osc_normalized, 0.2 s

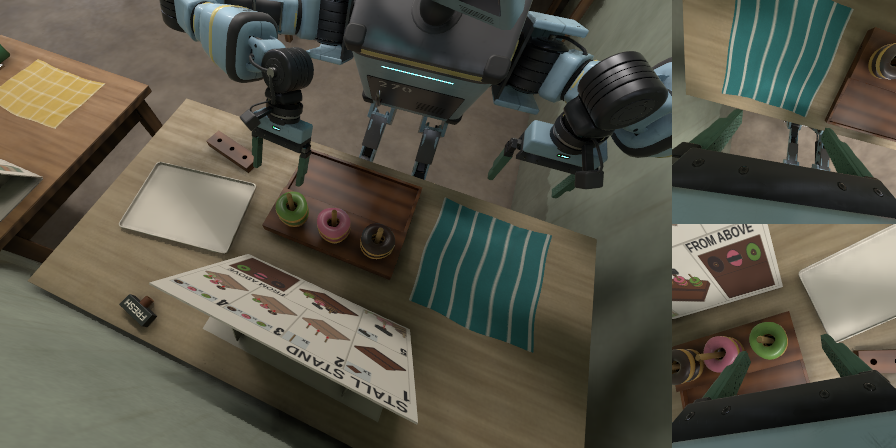R 497 -223 955, 45 -5 -89, -13 -99 -1, 99. L 402 261 1025, 0 0 -100, 0 -100 0, 110. Base. Camera 821 25 1509, -40 -14 -91, -34 94 0

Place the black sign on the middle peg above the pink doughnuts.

[0.008, -0.248, -0.003, 0.015, 0.099, -0.120, -0.80, 0.000, 0.000, 0.000, 0.000, 0.000, 0.000, -1.00, 0.000, 0.000, 0.000]
